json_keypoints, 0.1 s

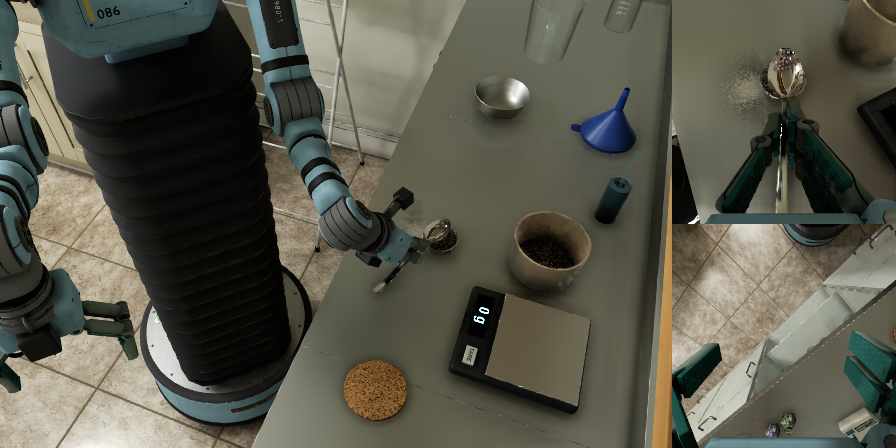R 553 -212 258, 0 0 -100, 0 100 0, 120. L 438 317 63, -15 63 -76, 94 33 8, 5. Camera 982 -52 915, -59 24 -77, 40 92 -1
{"right": {"points": [553.0, -212.1, 377.7, 553.0, -282.2, 257.7, 553.0, -142.3, 257.6]}, "left": {"points": [456.6, 242.2, 154.6, 450.0, 321.5, 63.9, 426.1, 313.1, 61.8]}}

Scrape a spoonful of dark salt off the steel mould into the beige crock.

{"right": {"points": [552.8, -212.1, 377.9, 552.7, -282.1, 257.9, 552.7, -142.1, 257.9]}, "left": {"points": [456.9, 239.7, 151.0, 447.7, 320.6, 62.2, 428.8, 314.2, 60.6]}}
